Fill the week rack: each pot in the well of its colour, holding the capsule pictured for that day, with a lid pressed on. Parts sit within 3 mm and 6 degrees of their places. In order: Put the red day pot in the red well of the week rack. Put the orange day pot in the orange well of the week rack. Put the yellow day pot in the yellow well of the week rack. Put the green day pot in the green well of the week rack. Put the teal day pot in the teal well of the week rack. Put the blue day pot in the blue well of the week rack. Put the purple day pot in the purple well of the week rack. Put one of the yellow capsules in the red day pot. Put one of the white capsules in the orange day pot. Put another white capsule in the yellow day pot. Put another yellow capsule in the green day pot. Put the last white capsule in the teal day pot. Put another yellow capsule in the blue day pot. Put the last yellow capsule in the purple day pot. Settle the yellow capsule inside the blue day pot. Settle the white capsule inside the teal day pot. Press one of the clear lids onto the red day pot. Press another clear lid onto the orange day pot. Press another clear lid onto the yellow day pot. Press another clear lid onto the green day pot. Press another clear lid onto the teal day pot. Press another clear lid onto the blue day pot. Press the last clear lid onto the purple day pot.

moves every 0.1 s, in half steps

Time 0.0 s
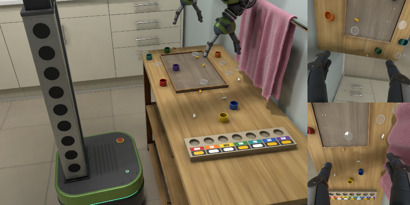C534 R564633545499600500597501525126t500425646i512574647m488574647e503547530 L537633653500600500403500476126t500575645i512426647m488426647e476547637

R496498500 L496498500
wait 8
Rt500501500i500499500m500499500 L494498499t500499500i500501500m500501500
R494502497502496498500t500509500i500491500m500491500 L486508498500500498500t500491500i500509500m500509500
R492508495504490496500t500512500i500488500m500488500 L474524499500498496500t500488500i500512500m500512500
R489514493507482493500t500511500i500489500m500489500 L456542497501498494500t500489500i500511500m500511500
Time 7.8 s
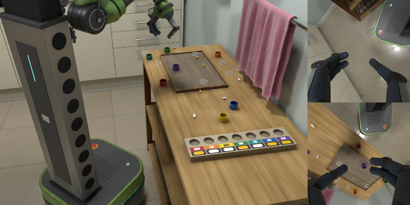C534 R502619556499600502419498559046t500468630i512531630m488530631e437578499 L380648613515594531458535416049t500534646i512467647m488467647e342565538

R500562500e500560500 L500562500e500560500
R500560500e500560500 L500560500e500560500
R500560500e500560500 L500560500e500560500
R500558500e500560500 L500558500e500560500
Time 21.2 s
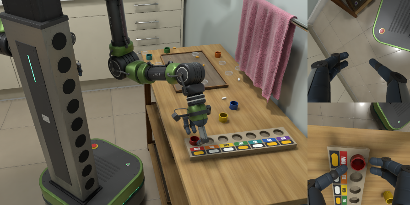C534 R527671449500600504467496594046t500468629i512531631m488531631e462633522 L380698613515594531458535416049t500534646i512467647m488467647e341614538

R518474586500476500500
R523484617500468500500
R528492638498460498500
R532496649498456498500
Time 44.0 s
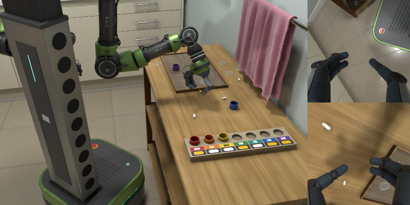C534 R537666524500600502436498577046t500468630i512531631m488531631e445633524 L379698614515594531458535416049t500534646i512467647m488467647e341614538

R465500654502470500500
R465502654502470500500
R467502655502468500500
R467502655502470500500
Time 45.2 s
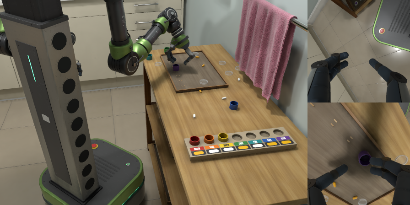C534 R522667593499600501411499545046t500468630i512531631m488531631e460634529 L380698614515594531458534416049t500534646i512467647m488467647e341614538

R466500657502490502500
R464500656502492502500
R463498654
R463498654500496500500
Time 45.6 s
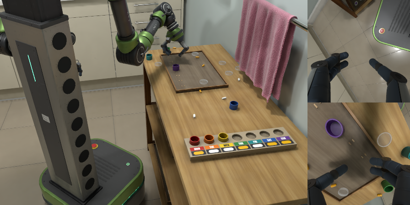C534 R517668617498600501409498542046t500468630i512531631m488531631e467631545 L380698614515594531458534416049t500534646i512467647m488467647e341614538

R463500654500498500500
R465502650500500500500
R467504639502502500500
R470504623502504500500
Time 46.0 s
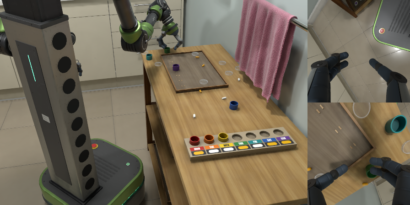C534 R512668639499600501409498542046t500468630i512531631m488531631e470625563 L380698614515594531458534416049t500534646i512467647m488467647e341614538

R476504595
R482502570
R489502541
hold
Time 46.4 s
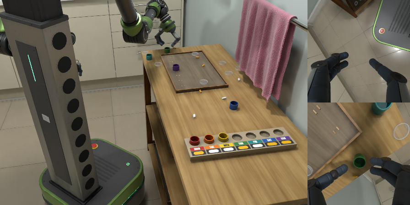C534 R509669650498600501410498543046t500468630i512531631m488531631e471619574 L379698614515594531458534416049t500534646i512467647m488467647e341614538

hold
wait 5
R501498496
hold
hold
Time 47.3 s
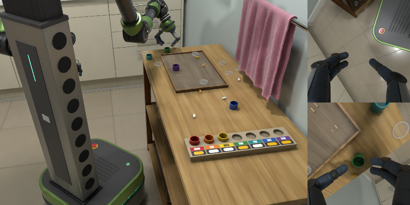C534 R509669651498600501410498543046t500468630i512531631m488531631e471619575 L379698614515594531458534416049t500534646i512467647m488467647e342614538

hold
hold
R500514498
R500528498
R500538498
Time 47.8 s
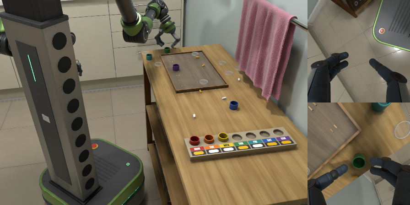C534 R509671651498600501410498543046t500468630i512531631m488531631e471619575 L379698614515594531458534416049t500534646i512467647m488467647e342614538

R500538498
R500528498500502500500
R500520498
hold
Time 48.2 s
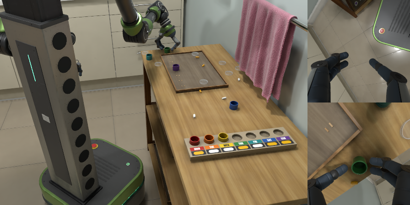C534 R510676651498600501410498543046t500468630i512531631m488531631e472619575 L379698614515594531458534416049t500534646i512467647m488467647e342614538

R500506498500500500500
hold
Rt500505500i500495500m500496500
Rm500495500
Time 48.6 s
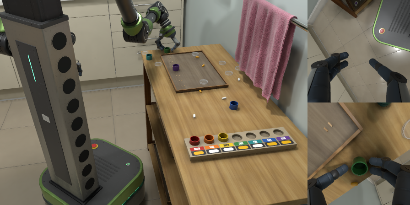C534 R510677651498600501410498543041t500470630i512529631m488529631e472619575 L379698614515594531458534416049t500534646i512467647m488467647e342614538

Rt500506500i500495500m500495500
Rt500506500i500495500m500495500
Rt500506500i500495500m500495500
Rt500506500i500495500m500495500
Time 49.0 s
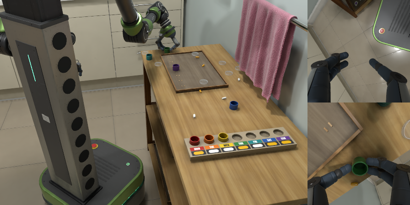C534 R510677651498600501410498543030t500477630i512523631m488524631e472619575 L379698614515594531458534416049t500534646i512467647m488467647e342614538

Rt500506500i500495500m500495500
Rt500502498i500499499m500499499
Rt500503497i500498498m500498498
Rt500506496i500496498m500496498
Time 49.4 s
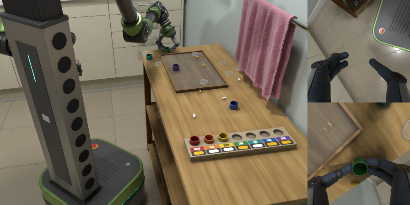C534 R510677651498600501410498543027t500479629i512522631m488523630e472619575 L379698614515594531458534416049t500534646i512467647m488467647e342614538

hold
R500492498
R500486498i500495498
R500476498
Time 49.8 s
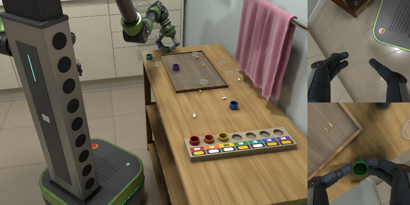C534 R510676651498600501410498543026t500479629i512522631m488523630e472619575 L379698614515594531458534416049t500534646i512467647m488467647e342614538

R501468494500498500500
R505460481500496500500
R510454461
R517454434500494500500
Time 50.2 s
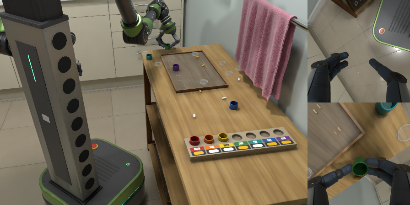C534 R511670648498600501409498542026t500479629i512522631m488523630e471620573 L379698614515594531458534416049t500534646i512467647m488467647e342614538

R525458411
R531470384500496500500
R536478366500496500500
R540486353
